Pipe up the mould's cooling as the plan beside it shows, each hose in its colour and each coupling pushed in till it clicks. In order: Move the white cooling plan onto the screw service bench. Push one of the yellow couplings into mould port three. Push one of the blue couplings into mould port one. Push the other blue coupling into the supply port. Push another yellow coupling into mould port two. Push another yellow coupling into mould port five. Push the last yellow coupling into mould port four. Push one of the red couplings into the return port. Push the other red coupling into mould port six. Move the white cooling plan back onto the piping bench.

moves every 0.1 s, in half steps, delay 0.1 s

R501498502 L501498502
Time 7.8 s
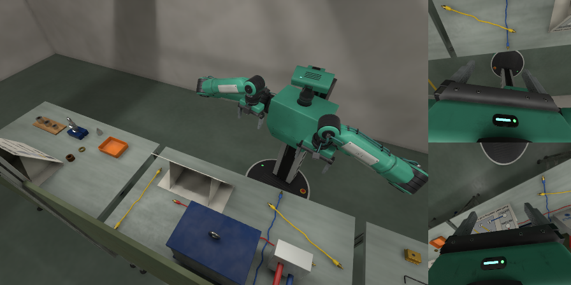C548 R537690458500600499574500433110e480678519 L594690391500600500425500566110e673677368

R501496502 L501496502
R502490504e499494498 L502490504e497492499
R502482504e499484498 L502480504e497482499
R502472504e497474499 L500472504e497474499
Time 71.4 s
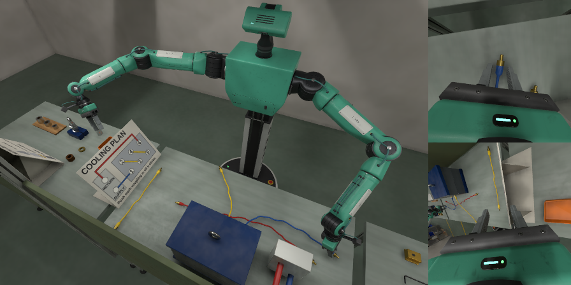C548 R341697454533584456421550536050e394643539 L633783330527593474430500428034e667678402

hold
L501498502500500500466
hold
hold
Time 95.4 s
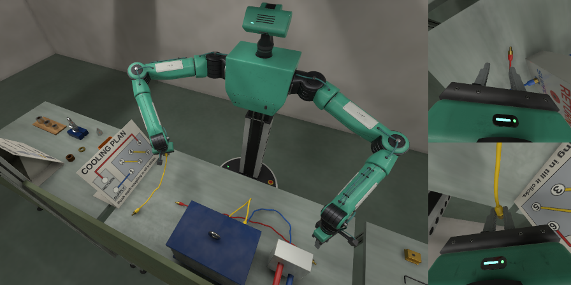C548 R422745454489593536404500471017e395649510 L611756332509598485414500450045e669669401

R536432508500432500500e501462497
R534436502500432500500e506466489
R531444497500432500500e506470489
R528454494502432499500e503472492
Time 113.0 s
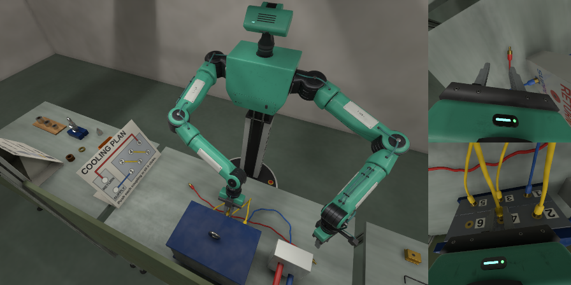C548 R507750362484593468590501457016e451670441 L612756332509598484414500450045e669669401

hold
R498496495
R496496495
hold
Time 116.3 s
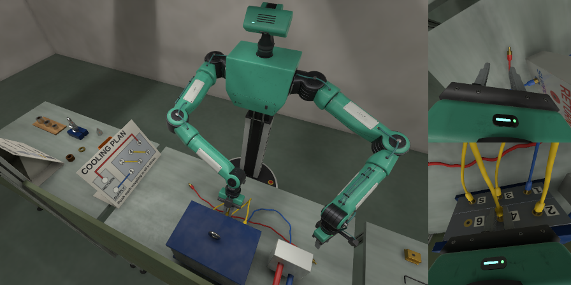C548 R506750361484592463591499458016e450670442 L612756332509598485414500450045e669669401

R496494495
R496494495495500502500
R495496494
R495496494494498501500
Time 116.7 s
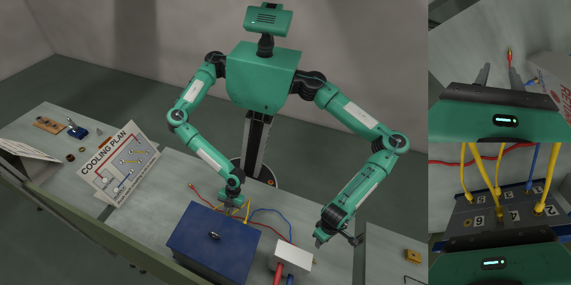C548 R506750360483591462591499459016e450670442 L612756332509598485414500450045e669669401

R495496494
hold
R498498501500500500500
hold
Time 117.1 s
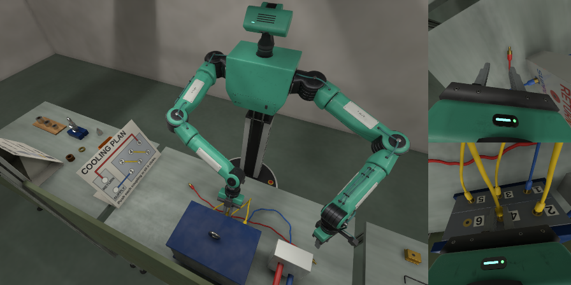C548 R506750360484591462591499459016e450670442 L612756332509598485414500450045e669669401

hold
hold
hold
R495498494504502498500
R492498486508504498500
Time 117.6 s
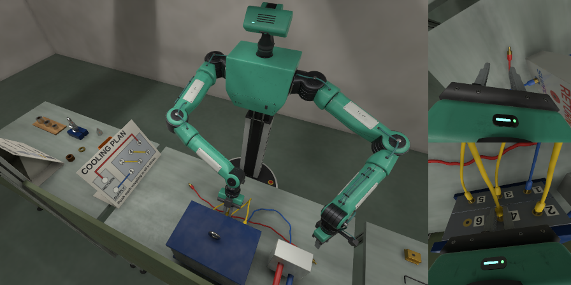C548 R506750360484591462591499459016e450670442 L612756332509598485414500450045e669669401

R489498481
R488500479
R489500481
R489500481
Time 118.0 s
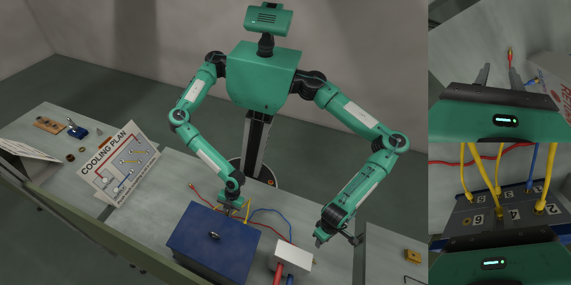C548 R506749359484593467591500458016e452670441 L612756332509598484414500450045e669669401

R488500479
hold
hold
R493498490
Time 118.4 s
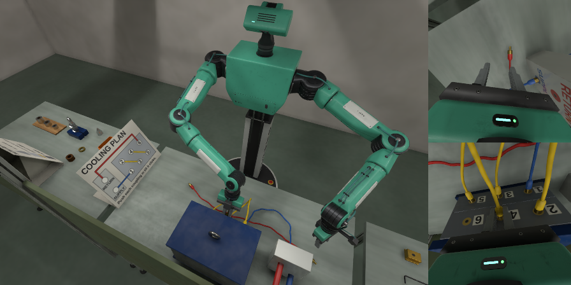C548 R506749359484593468591501457016e452670441 L612756332509598484414500450045e669669401

R497498499
R500498504
R502498508
hold
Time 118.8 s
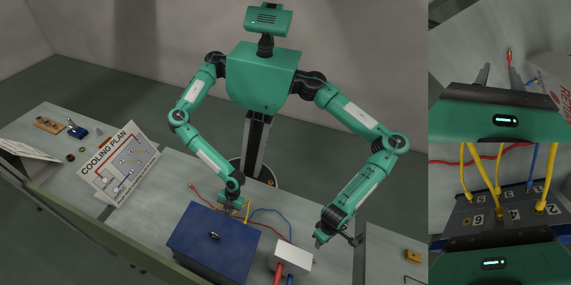C548 R506750359484593466591500458016e451670441 L611756331509598485414500450045e669669401

hold
hold
hold
R500498504
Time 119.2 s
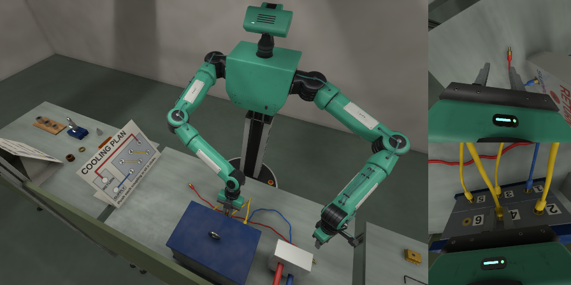C548 R506750359484592465591500458016e451670441 L612756332509598485414500450045e669669401

hold
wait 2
R499498503
hold
hold
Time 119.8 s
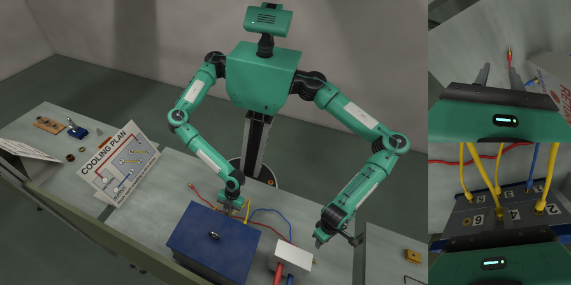C548 R506750359484592465591500458016e451670441 L612756332509598485414500450045e669669401

hold
R499498503500500500519
hold
hold
hold
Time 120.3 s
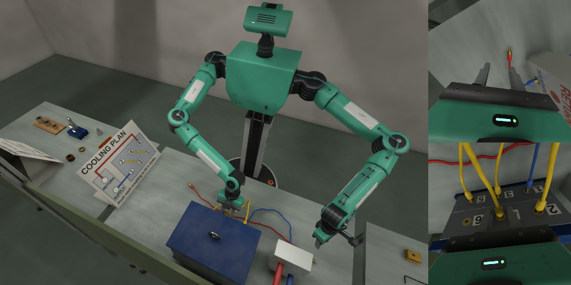C548 R506750359484593466591500458035e451670441 L612756332509598485414500450045e669669401

hold
R499480518
R500456539
R483454563500508500500
R456476582500522500500
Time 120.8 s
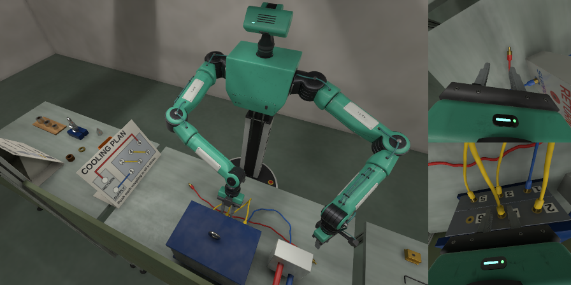C548 R506744364484592465590500457035e445665443 L612756332509598485414500450045e669669401

R441500582500538500500
R443516568500554500504
R451524556503564501500
R454526549503566501503
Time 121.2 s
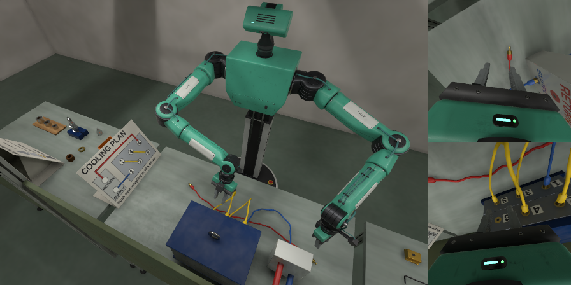C548 R495745380474592472573499431039e437667449 L611756332509598484414500450045e669669401

R454526549501566502500
R453526550500564500500
R451526551500564500500
R451524551500566500504
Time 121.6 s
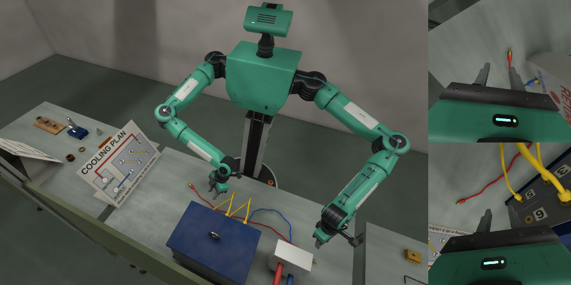C548 R485751389465593487532499405038e433673453 L612756332509598485414500450045e669669401

R453524550500566500500 L496504500497500499500
R456526549501564502500 L494518496494500496500
R456528549501564502500 L491526495490502493500
R456530549500566500504 L489526494488502492500
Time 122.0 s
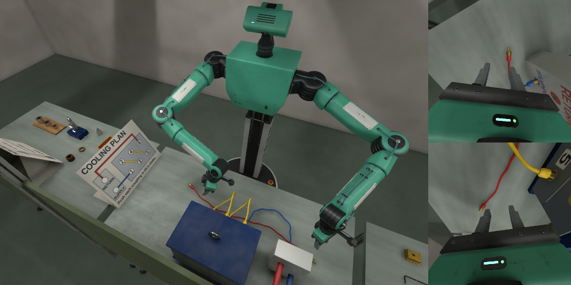C548 R475757400463593505484499401042e429680459 L611759331510598482413500450045e667671400

R455530547500564500500 L489526494486502493500
R459530545500562500500 L489526494485502491500
R461532544500556500500 L490526493485502491500
R462534542500548500500 L489526494485502491500
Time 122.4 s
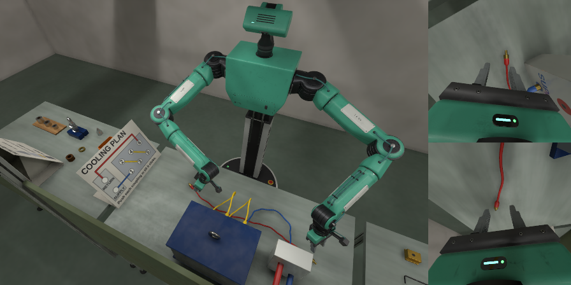C548 R466764409470593522440499420046e424686467 L609765329516595472413500451045e664674398

R465534538500534500500 L490526493486500493500
R467532535500518500500 L490526493489500494500
R478522523500508500500 L492518497
R491508513 L496506500497502499500
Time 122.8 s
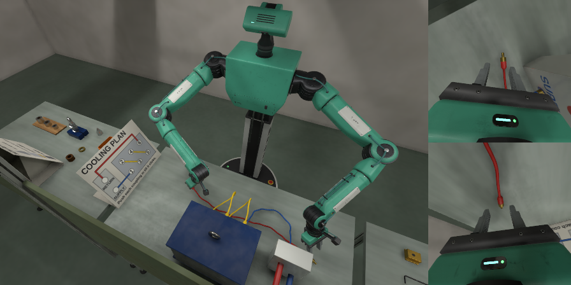C548 R459771416475593528425500434046e420689473 L606771327520591464412500452045e661678397

hold
hold
hold
hold
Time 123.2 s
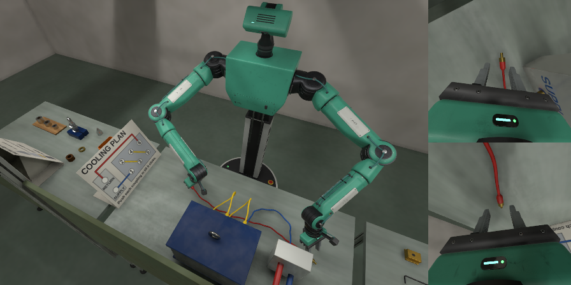C548 R459771417476593528424500435046e420689474 L606772327520591463412500452045e661678397

R495520502 L498518496499498498500
R493540503500502500494 L498536490499498498497e474518490
R494546505 L496542491500500500507e471520489
R494540505500500500492 L498536492498500501497e477518493
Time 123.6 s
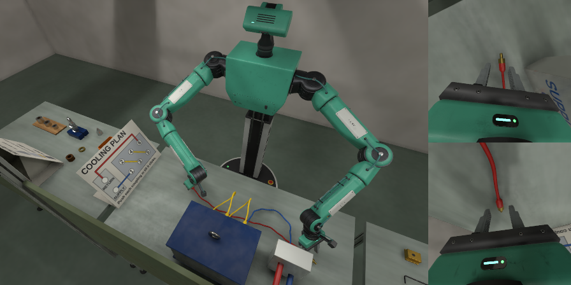C548 R458778417476593528424500436040e422692474 L606778325521591463412500452042e657681396

R496530506 L501528497
R498520505 L499516498
L498506501
R499502503
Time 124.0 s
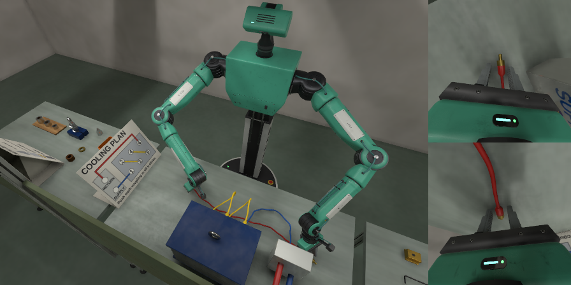C548 R457783418476593528424500435034e423694474 L606783324520590463412500452039e655683395

hold
R499498503500500500466 L499498503500500500462
R499498503
hold
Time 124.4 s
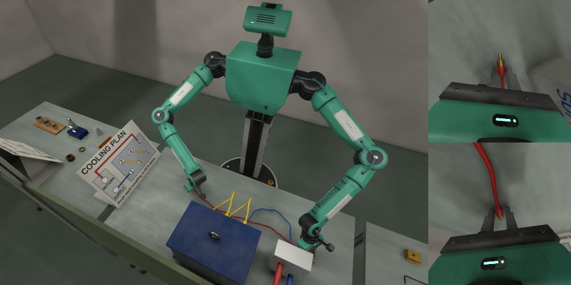C548 R457783418476593528424500435016e423694474 L606783324520591463412500452016e655684395

hold
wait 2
R518470496500496500500 L504478514500502500500
R534442489500488500500 L505460526500504500500
R547426483498470501500 L503450530500504500500
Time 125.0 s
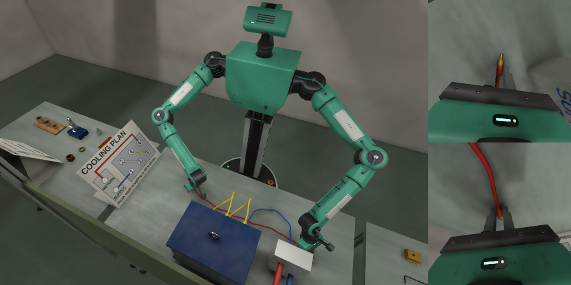C548 R459779417475593528425500433016e423692472 L606780325520590462412500453016e658681397

R548430480500452500500 L499450531500506500500
R541442479499442498500 L495450528500514500500
R533456481499436498500 L491452528502524499500
R529462482500434500500 L487454530502528499500
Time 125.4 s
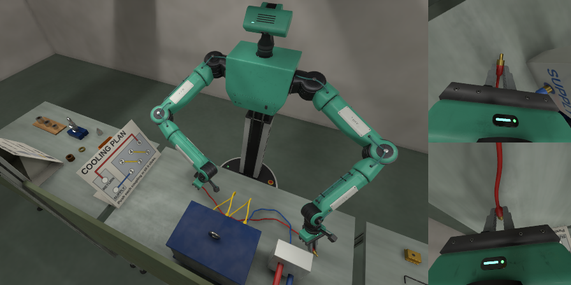C548 R469766412467593517454499411016e424685466 L606770331517590461408500460016e665676400

R531462481500434500500 L483454530500530500500e524470509
R533464481499432498500 L480454529500532500500
R532466479499432498500 L479454527500532500500
R529466478500434500500 L477456526500532500500
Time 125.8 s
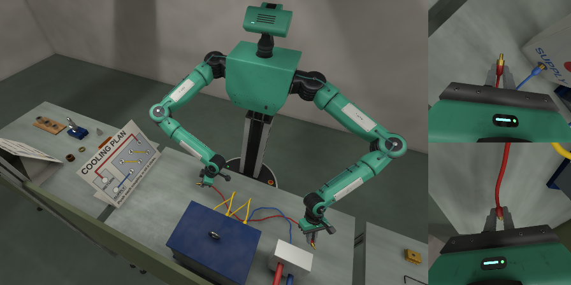C548 R476759408463593499503499400016e425677462 L603761337508591458402501482016e671670402

R532466474500434500500 L471458524500532500500
R537468466499434498500 L463462519500534500500
R541468455499434498500 L457468513500536500500
R542470437499434498500 L453478504500536500500
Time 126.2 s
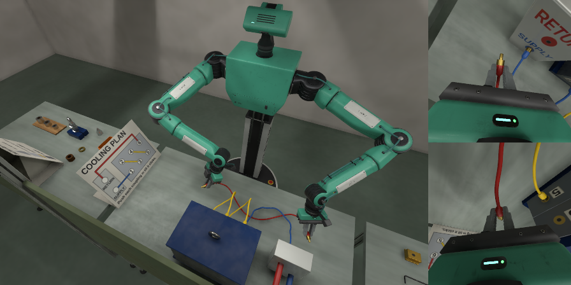C548 R483752400468593481550500413016e427670458 L596753341498591458400501507016e673667404

R540478424499436498500 L449488495501536502500
R530492421499444498500 L451500485501532502500
R514500425499452498500 L457506473498530501500
R498508437499464498500 L465510467498524501500e466502474
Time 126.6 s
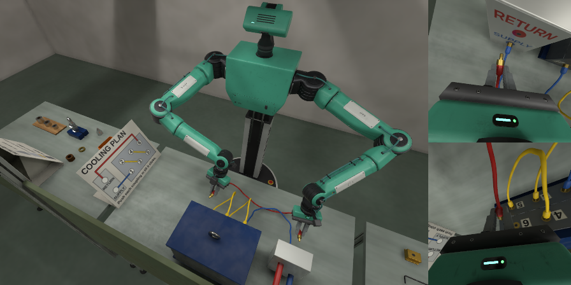C548 R491748384479593469582500443016e431666453 L586752339487591460405500532016e669668400

R489512452498474501500 L472510469500518500500e467502476
R491510476498486501500 L485504481500510500500
R496502495
hold
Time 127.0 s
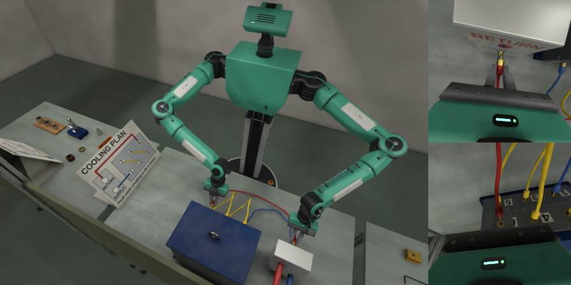C548 R489751375484593466591500458016e432666452 L581754332482591462409500542016e665668397

R500496504
hold
hold
R491496495
